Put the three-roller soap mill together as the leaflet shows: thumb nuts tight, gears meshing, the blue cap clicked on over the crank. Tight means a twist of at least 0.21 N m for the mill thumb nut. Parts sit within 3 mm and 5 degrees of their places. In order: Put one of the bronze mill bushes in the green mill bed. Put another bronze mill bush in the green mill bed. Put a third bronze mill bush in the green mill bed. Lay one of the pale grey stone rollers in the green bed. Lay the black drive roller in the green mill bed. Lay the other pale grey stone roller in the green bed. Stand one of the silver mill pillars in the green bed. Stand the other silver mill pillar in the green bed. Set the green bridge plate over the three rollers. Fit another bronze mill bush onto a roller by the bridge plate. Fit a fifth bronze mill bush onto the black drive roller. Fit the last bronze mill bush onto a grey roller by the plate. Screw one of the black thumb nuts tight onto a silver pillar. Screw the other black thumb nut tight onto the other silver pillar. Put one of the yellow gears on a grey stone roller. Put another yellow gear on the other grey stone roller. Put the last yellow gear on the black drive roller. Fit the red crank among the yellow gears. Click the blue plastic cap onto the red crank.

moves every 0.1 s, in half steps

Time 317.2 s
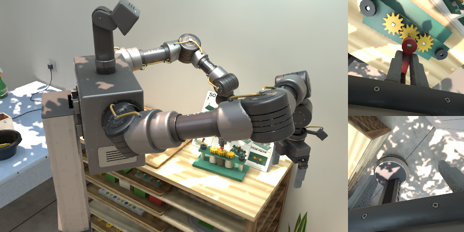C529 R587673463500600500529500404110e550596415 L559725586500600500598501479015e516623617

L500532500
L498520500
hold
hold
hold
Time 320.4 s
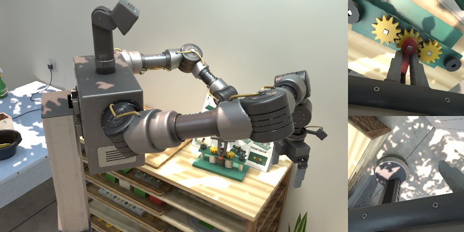C529 R587673463500600500529500404110e551596415 L559738586500600501597500475015e518633615

L500502500498500500515
L500502500498500500512
hold
hold
hold
hold
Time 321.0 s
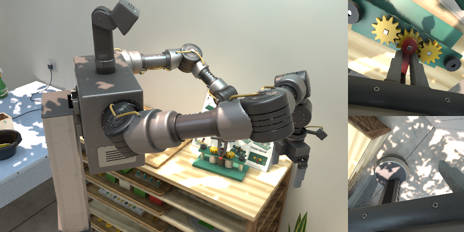C529 R587673463500600500529500404110e551596415 L559739586500600500597500475020e518633615

hold
hold
L500496500
L500482500
L500466502500498500500
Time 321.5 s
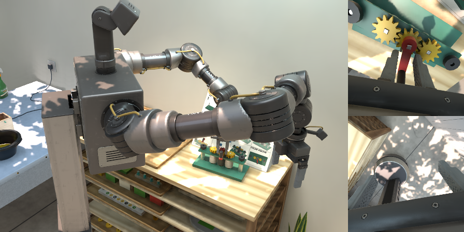C529 R587673463500600500529500404110e551596415 L559737586500600500597500476027e518632615

L494454508500486500500
L481452515500470500505
L462460536500452500500
L443472555500438502504
L432484570500432502500
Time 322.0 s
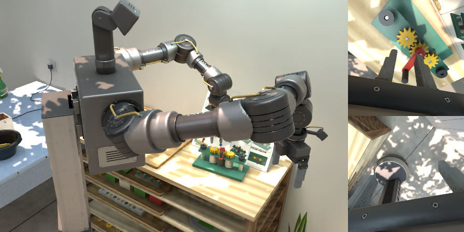C529 R587673463500600500529500404110e551596415 L550727595500600500599500513032e511626626

L430490576500434500500
L431496580500438500500
L435498581500438500503
L439502583500440502500e430500568
L441504585500440502500e428500562
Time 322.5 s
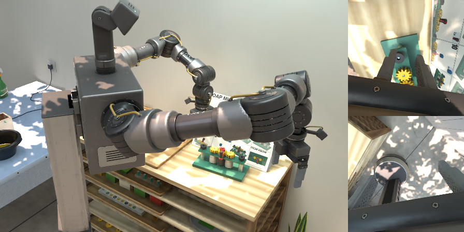C529 R587673463500600500529500404110e551596415 L534726615500600500577500563034e494626647

L445506587500440500500
L447508589500442500500
L451510591500442500500
L453514592500442502500
L457516592502442502500
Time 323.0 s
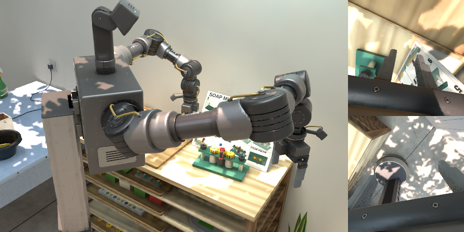C529 R587673463500600500529500404110e550596415 L521729639500600499535501594034e475629660

L463516594502442500500
L467520596500442500500e449510525
L468526598500442500500
L472530601502442500500
L476532599502442500500
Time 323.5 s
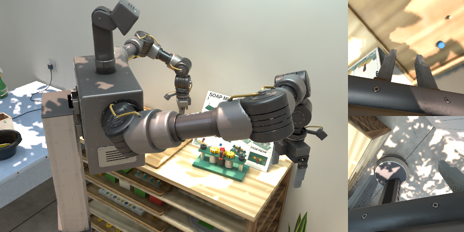C529 R587673463500600500529500404110e550596415 L513735664499600500484500599034e462632665

L483534595500440500500
L487538593500440498500
L489546586502440498500
L490552574502444500500
L493552550502454500500
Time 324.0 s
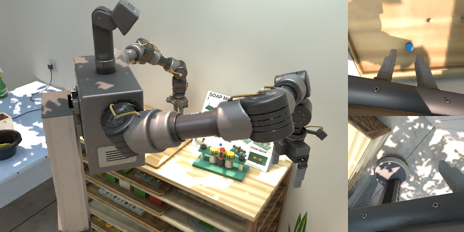C529 R587673463500600500529500404110e550596415 L509747685500600499437500577034e462641665

L496548528502466500500
L497536510502480500500
L500524502
hold
L500504498
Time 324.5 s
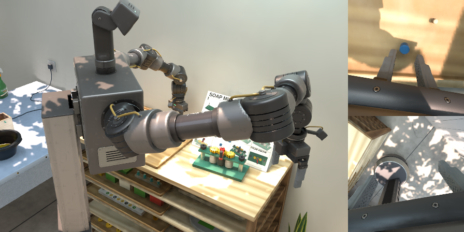C529 R587673463500600500529500404110e550596415 L509754688500600500428500569034e465648662

hold
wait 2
L500506498
L498514496
L498522494
L500526494
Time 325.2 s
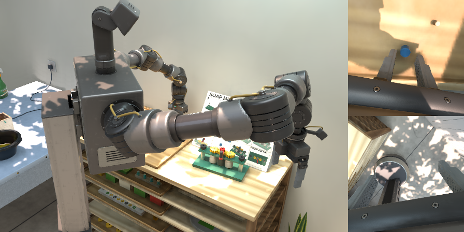C529 R587673463500600500529500404110e551596415 L509756687500600500428500569034e466649662

L500524496
L498522498
L498516498
L500510498
L500506498
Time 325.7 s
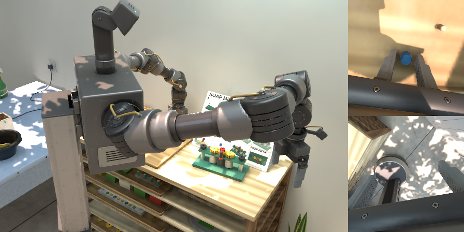C529 R587673463500600500529500404110e550596415 L509761686500600500428500569034e467653660

hold
L500500500
L500498500500500500476
hold
hold
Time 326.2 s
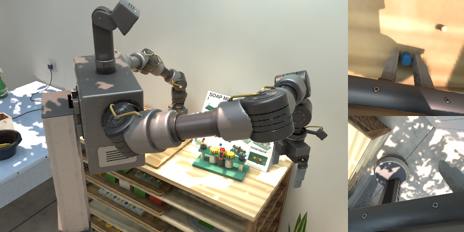C529 R587673463500600500529500404110e550596415 L509761686500600500428500569020e467653660

hold
hold
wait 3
L500488498500496500500
L500476494500492500500
L503462480500482500500
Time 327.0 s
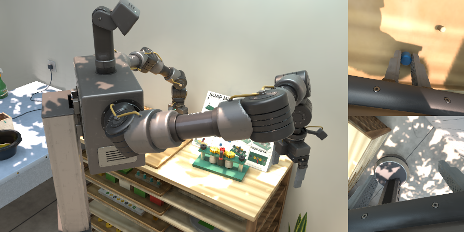C529 R587673463500600500529500404110e550596415 L509758685500600500425499566019e466651661

L506454460498470500500e477464515
L510448436498462500500
L511448418500456500500
L517452407500454500500
L521456405500456500500
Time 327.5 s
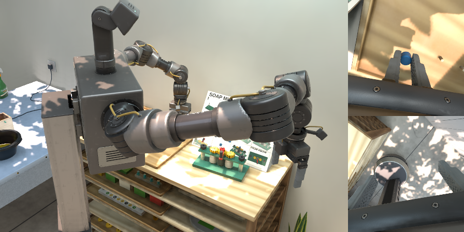C529 R587673463500600500529500404110e551596415 L512746666500600501406500535019e460644665

L525458403498456502500
L527460405498458502500
L533460404498458500500e537490488
L536464402500458500500e547492483
L541466404500458502500e559492475
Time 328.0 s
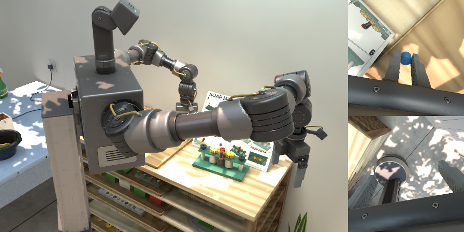C529 R587673463500600500529500404110e551596415 L520736642500600500400500498019e467642663

L545468404498456502500e568488470
L551468409498456500500e574476464
L553468409500458500500e581464456
L557468411500458500500e587460447
L559470413500456500500e583466443
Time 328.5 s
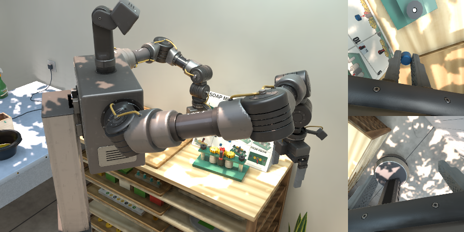C529 R587673463500600500529500404110e551596415 L534728619500600500408500461019e487635652

L565472417500456500500e576474438
Re500504500 L568474422500456500500e576472430
L574474422498454500500e572472426
L576478426500452500500e571470418
L572486432500452500500e562484421
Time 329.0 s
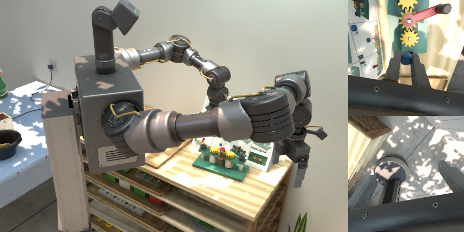C529 R587673463500600500529500404110e551596415 L552721599499600500431500428019e506628634

L567492440500454498500
L544510460500462498500
L523524479500472500500
L508522496500484500500
L502512502
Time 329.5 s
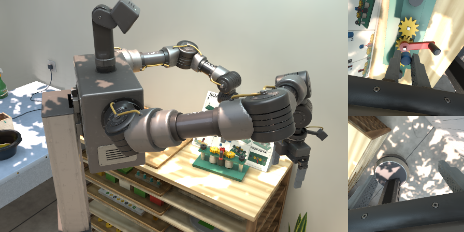C529 R587673463500600500529500404110e551596415 L561724591500600500452500412019e514631622

L498506502
hold
hold
hold
hold
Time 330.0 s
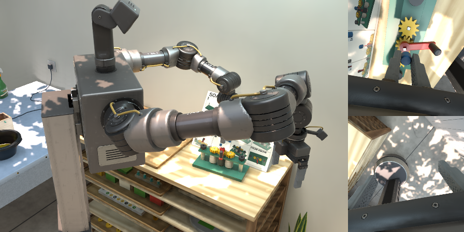C529 R587673463500600500529500404110e551596415 L560725591500600500452500412019e514632622

L500502502
L500506502
L500510500
L500512500
L500510500
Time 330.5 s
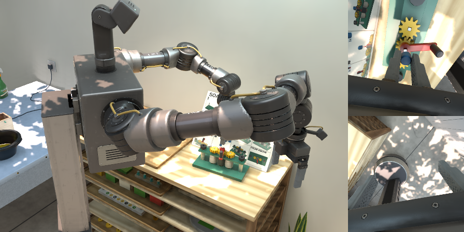C529 R587673463500600500529500404110e551596415 L560727592500600500452500412019e514633622

L500510502
L500510502
L498512500
L498510500
L498510500
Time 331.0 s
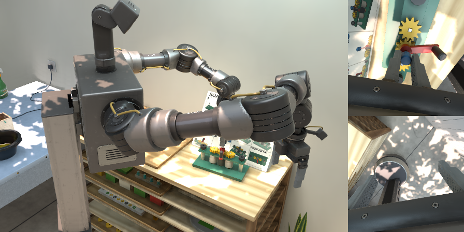C529 R587673463500600500529500404110e551596415 L560730592500600500452500412019e514635621

L500510500
L500512500
L500510500
L500510500
L500508500
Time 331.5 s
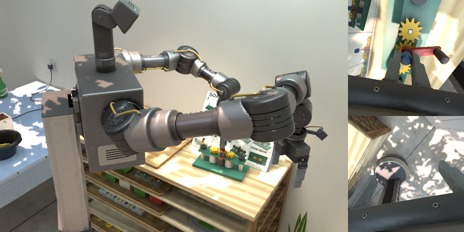C529 R587673463500600500529500404110e551596415 L560733592500600500452500412019e514637621

L500506500
L500504500
L500504500
hold
L498504500
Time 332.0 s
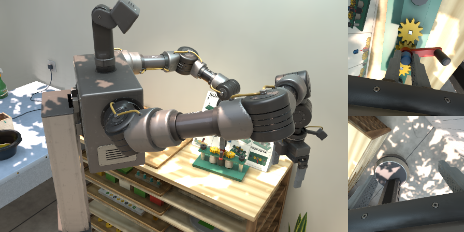C529 R587673463500600500529500404110e551596415 L561734592500600500452500412019e514638621

hold
L500504502
L500504502
L500504500
L500502500
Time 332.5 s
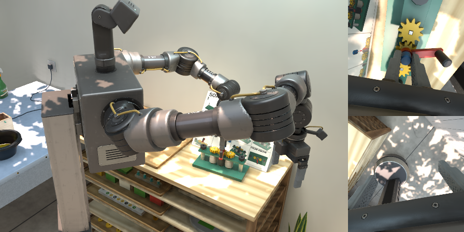C529 R587673463500600500529500404110e551596415 L560735592500600500452500412019e514638621

L500504500
hold
L500506500
L500508500
L500510500
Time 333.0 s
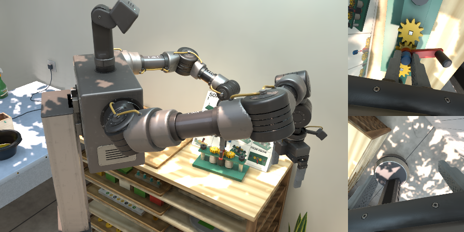C529 R587673463500600500529500404110e551596415 L560735592500600500452500412019e514638620

L500514500
L500516500
hold
hold
L500502502
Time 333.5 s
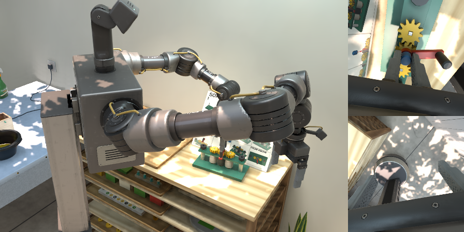C529 R586673463500600500529500404110e551596415 L561735592500600500452500412019e515639620

hold
hold
hold
hold
hold
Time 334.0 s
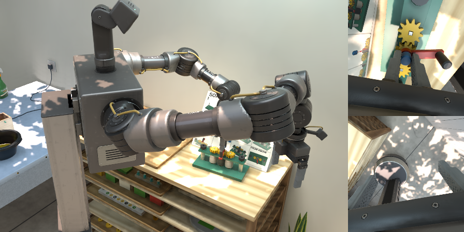C529 R587673463500600500529500404110e551596415 L561735592500600500452500412019e514639620

hold
L500500502
hold
L500498500
L500496500
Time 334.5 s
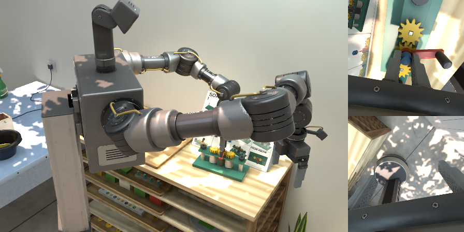C529 R587673463500600500529500404110e551596415 L561735592500600500452500412019e514639621

hold
hold
hold
L500500498
L500502498500500500519
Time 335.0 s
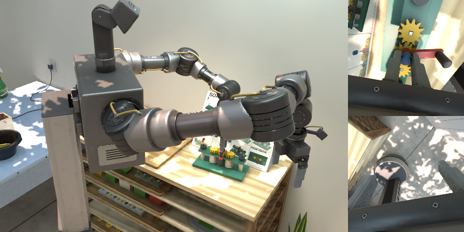C529 R587673463500600500529500404110e551596415 L561735592500600500452500412019e514638620

L498502500
hold
hold
L500498500
L500488500
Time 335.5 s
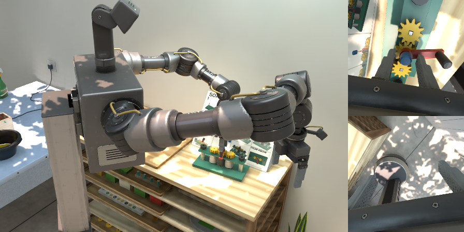C529 R587673463500600500529500404110e551596415 L560735592500600500452500412038e514639620

L500472500
L500452500
L494434500500500500506
L478416499e489426521
L460408496500500500514e480412531
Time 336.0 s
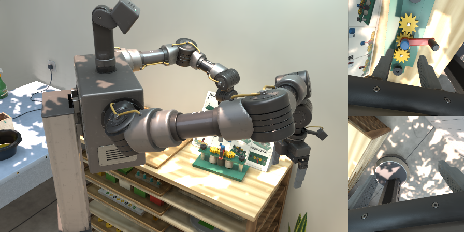C529 R587674463500600500529500404110e551596415 L558719592500600500452500412050e513629624

L436416492e472412534
L418434489500500500509e468428534
L420452490500500502500e468446532
L434460490498500502509e475462523
L454472495e481476517
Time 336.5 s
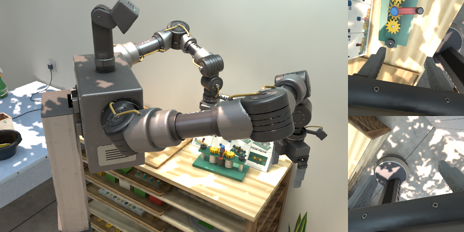C529 R587673463500600500529500404110e551596415 L541704589501600500452500412070e506612632

L472482496e487488513
L486492499
hold
hold
hold
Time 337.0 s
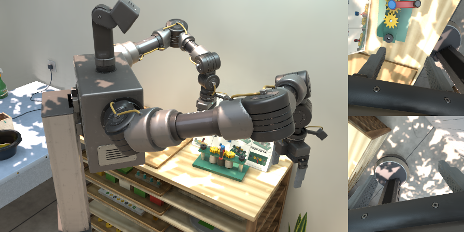C529 R587673463500600500529500404110e551596415 L538703589500600500452500412070e504610634

hold
hold
hold
hold
hold
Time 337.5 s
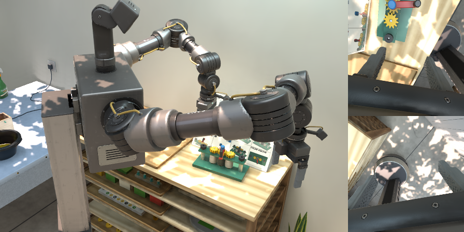C529 R587673463500600500529500404110e551596415 L538703589500600500452500412070e504610634

done
